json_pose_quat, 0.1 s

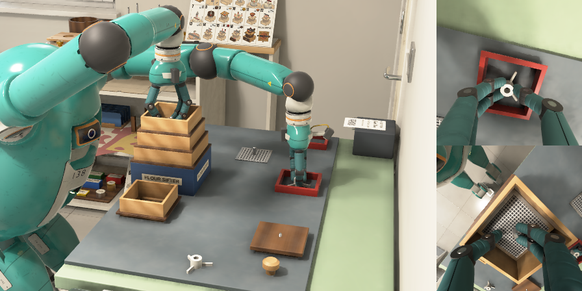R 366 -2 174, -2 1 -100, 71 71 -1, 22, tips 0 -20 145, 12 19 147, -12 19 147. L 683 54 30, 6 1 -100, 17 -99 0, 10, tips 0 13 145, 12 -13 146, -12 -15 146. Base. Camera 832 -1354 688, -23 90 -38, 97 25 1
{"right": {"position": [0.366, -0.002, 0.174], "rotation": [0.011, -0.384, -0.923, 0.002], "gripper": 0.022, "thumb": [0.000, -0.020, 0.145], "index": [0.012, 0.019, 0.147], "middle": [-0.012, 0.019, 0.147]}, "left": {"position": [0.683, 0.054, 0.030], "rotation": [0.003, -0.996, -0.086, -0.033], "gripper": 0.010, "thumb": [0.000, 0.013, 0.145], "index": [0.012, -0.013, 0.146], "middle": [-0.012, -0.015, 0.146]}, "base": [0.000, 0.000, 0.000]}

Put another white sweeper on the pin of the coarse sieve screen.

{"right": {"position": [0.366, -0.002, 0.184], "thumb": [0.000, -0.020, 0.146], "index": [0.012, 0.020, 0.147]}, "left": {"position": [0.683, 0.054, 0.041], "gripper": 0.000, "thumb": [0.000, 0.000, 0.138], "index": [0.012, -0.002, 0.142], "middle": [-0.012, -0.005, 0.142]}}
